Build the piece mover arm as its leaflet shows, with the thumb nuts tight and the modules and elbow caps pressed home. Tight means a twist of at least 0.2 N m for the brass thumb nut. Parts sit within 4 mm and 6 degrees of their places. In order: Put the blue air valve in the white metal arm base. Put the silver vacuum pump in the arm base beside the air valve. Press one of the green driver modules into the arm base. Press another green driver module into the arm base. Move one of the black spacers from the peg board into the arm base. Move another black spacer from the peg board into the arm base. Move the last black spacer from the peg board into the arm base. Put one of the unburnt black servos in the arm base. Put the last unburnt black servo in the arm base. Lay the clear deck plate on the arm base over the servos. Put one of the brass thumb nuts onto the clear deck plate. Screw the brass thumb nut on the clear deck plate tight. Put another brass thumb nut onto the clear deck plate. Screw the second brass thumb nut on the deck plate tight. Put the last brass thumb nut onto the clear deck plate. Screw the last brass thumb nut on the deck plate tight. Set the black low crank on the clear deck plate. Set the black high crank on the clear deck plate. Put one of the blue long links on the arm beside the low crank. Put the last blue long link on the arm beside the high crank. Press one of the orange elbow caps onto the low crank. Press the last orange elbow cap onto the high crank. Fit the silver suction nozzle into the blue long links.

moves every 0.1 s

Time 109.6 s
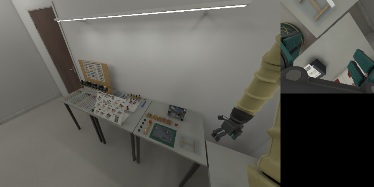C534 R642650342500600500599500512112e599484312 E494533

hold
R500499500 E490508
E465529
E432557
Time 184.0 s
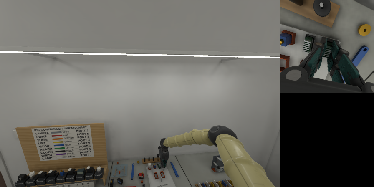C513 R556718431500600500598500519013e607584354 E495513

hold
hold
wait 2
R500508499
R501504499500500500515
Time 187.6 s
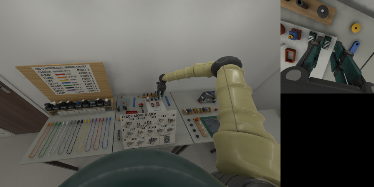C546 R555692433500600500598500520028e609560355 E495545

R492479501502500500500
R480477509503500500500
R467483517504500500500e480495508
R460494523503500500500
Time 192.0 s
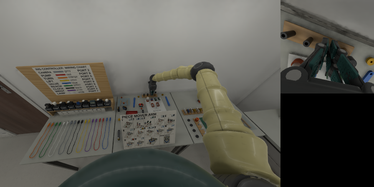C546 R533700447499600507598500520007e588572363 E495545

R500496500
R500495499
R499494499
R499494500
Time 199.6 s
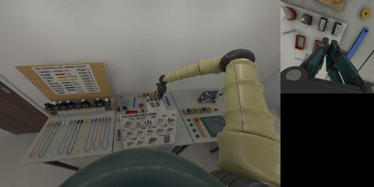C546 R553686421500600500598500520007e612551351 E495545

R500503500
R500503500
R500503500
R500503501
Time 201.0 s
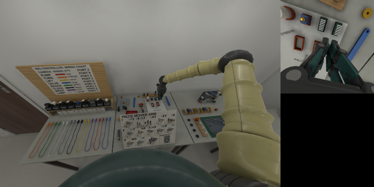C546 R553688421500600500598500520007e612552352 E495545

R499501500
R499503500
R499505500
R500500500
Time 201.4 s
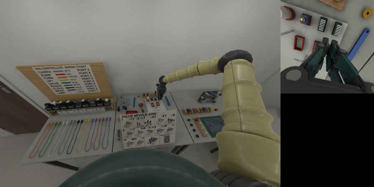C546 R553688422500600500598500520007e611552352 E495545

hold
hold
hold
hold
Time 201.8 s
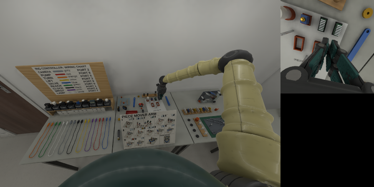C546 R553688421500600500598500520007e612552352 E495545

hold
R499500501
hold
R499502500
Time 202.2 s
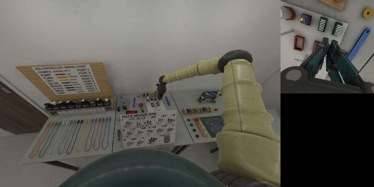C546 R553688421500600499598500520007e611552352 E495545

R499503500
R499503501
R500503501
R500503500
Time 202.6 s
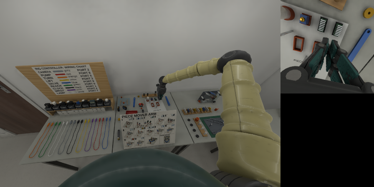C546 R553689422500600499598500520007e611553352 E495545

hold
hold
R499501501
R499502501
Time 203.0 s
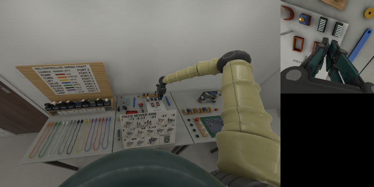C546 R553690421500600500598500520007e611553353 E495545

R499503501
hold
hold
R500502500
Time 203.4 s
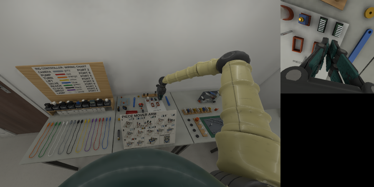C546 R553691421500600499598500520007e610553353 E495545

hold
R499502501
R499502501
R499502501
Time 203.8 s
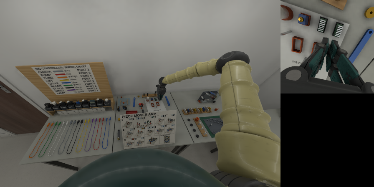C546 R553691422500600499598500520007e610554353 E495545

R500502501
R500502501
R499502501
R499502501
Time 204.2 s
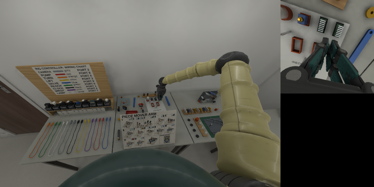C546 R553692422500600500598500520007e610554353 E495545

R499502501
R500502501
R500502501
hold
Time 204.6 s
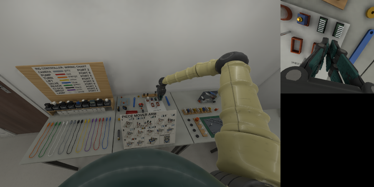C546 R553693421500600500598500520007e610554353 E495545

R499502501
hold
R500502501
R500502501
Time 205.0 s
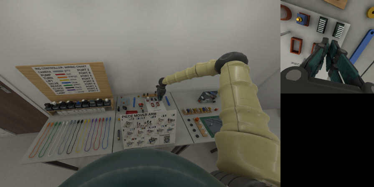C546 R553693421500600500598500520007e610555353 E495545

hold
R499501501
R499502501
hold
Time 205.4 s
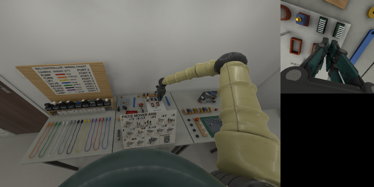C546 R553694421500600500598500520007e610555353 E495545

R500501501
R500502501
hold
hold
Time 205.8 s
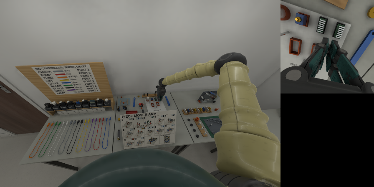C546 R553695421500600500598500520007e609556354 E495545

R499501501
R499502501
R500502501
R500502501
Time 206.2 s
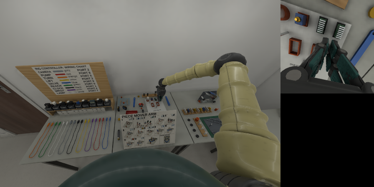C546 R553695421500600500598500520007e609556354 E495545

hold
R499502501
hold
R500502501
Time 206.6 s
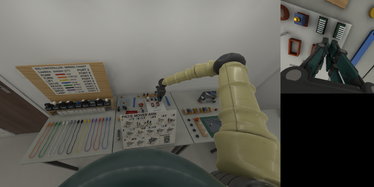C546 R553696421500600500598500520007e609556354 E495545

R500502501
hold
R499502501
hold
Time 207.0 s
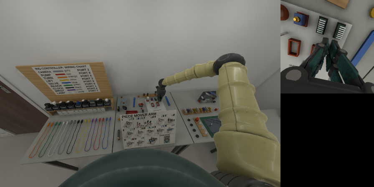C546 R553697421500600500598500520007e609556354 E495545

R500502501
R500502501
R500502501
R500502501
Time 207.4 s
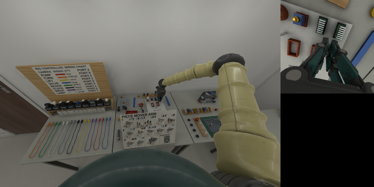C546 R553697421500600500598500520007e609557354 E495545

R500503501
hold
R499502501
R499502501
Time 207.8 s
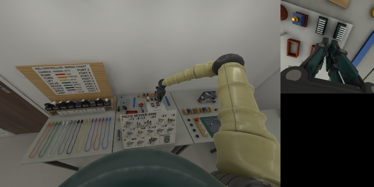C546 R553698421500600500598500520007e608557354 E495545

R500502501
R500502501
R500502501
R500502501
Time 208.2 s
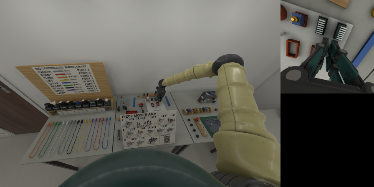C546 R553698421500600500598500520007e608558354 E495545

R500502501
R499502501
R499503501
hold
R500503501
R500503500
hold
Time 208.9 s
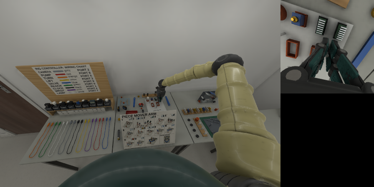C546 R553698422500600500598500520007e608558355 E495545

R500503499
hold
hold
R500504500
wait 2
R501503499
hold
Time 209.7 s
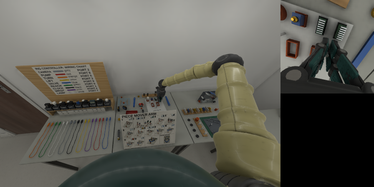C546 R553698421500600500598500520007e608557355 E495545

R500504498
R499504499
hold
R499503499
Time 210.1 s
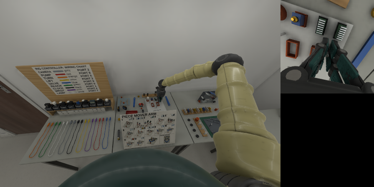C546 R553698421500600500598500520007e608557355 E495545

R498504500
R499504500
R499503501
R500503501
R500503502
R501504502
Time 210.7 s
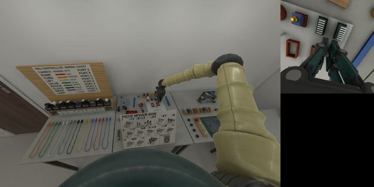C546 R553698422500600500598500520007e608557355 E495545

R501503501
R502503502
R502503501
R502504501
R502503500
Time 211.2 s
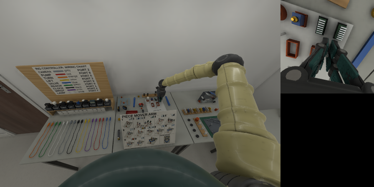C546 R553698422499600500598501520007e608558355 E495545

R502504499500501499500
R501504498
R500504497
hold
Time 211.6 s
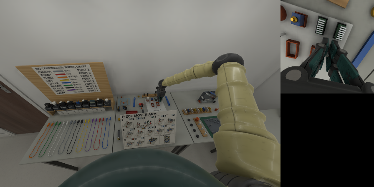C546 R553698421500600501598500519007e608557355 E495545

hold
hold
R499504497
hold
R498504498
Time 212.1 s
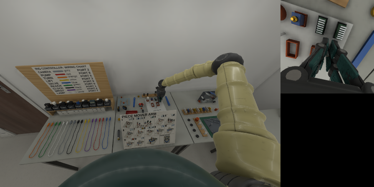C546 R553698421500600501598499519007e607556355 E495545

R497504498
R496504497
R496504498
R495504499
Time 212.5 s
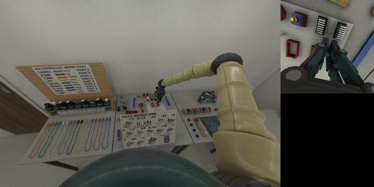C546 R552698421501600500598499519007e606556355 E495545

R494503500
R493503500
R496503500
R499503499
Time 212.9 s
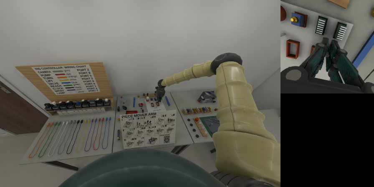C546 R552698421501600500598499519007e606557355 E495545

R500502499
R501500499
R502500499
R502501499
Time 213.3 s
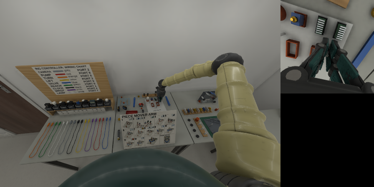C546 R553698421500600500598500519007e607556354 E495545

R501502499
R502503498
hold
R501504499
hold
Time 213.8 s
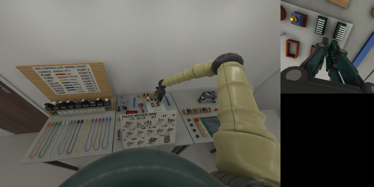C546 R553698421500600500598500519007e607556355 E495545

R502504499
R503504500
hold
R504504501
R505504501500500499500
R506504501
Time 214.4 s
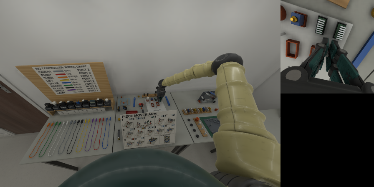C546 R553698422500600500598500519007e607557355 E495545

R505504500
R503504499500500500500
R501503498
R499502498
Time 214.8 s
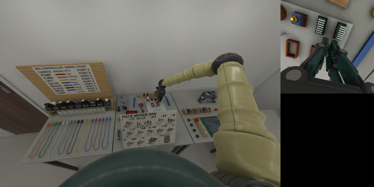C546 R553698421500600501598500519007e607556355 E495545

R498500498
hold
R498502499
hold
R499503499
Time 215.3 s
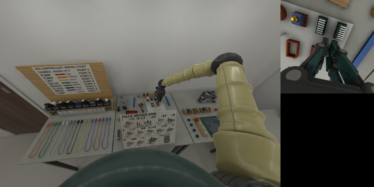C546 R552698421500600500598500519007e607556355 E495545

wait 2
R500504498
R500503497
hold
R500504496
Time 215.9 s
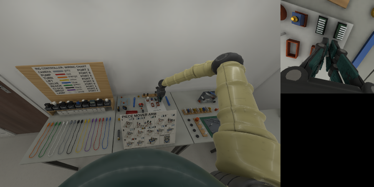C546 R553698421500600501598500519007e607556355 E495545

R500504495
R499504493
hold
R499504495
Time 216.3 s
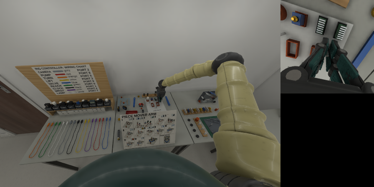C546 R553698421500600501598500519007e607555354 E495545

R500504497
R500504499
R501504501
R501504502
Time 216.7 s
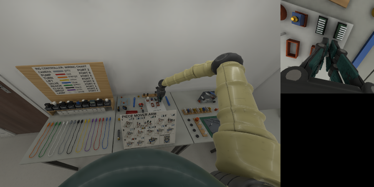C546 R553698422500600500598500519007e607556355 E495545

hold
R501503501
R500503500
hold
R500504501
R499504501
R498503501
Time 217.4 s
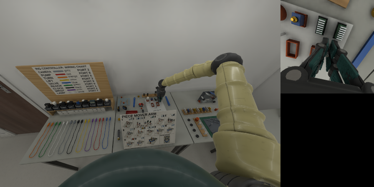C546 R553698422500600500598500519007e607556355 E495545

R498503502
R498504503
hold
R498503503
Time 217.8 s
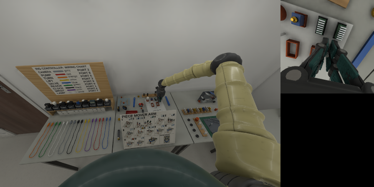C546 R552698422500600500598500519007e606556356 E495545

R499502502
R500500500
R500499499
R500500498
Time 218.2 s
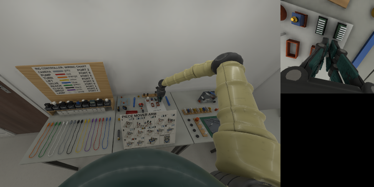C546 R553698421500600500598500519007e607556355 E495545

R500501498
R500503498
hold
hold
R500503499
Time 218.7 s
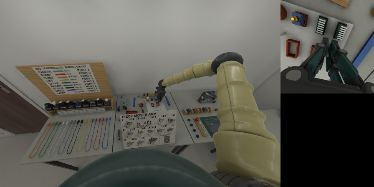C546 R553698421500600500598500519007e607556355 E495545

hold
R500504500
R500503499499502500500
R500503499500503500500
R501504499500500500500
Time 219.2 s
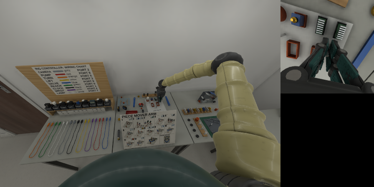C546 R553698421500600501598500517007e606555355 E495545

R500504499499497500500
R500503499499497499500
R501503499500499499500
R501503499500502500500
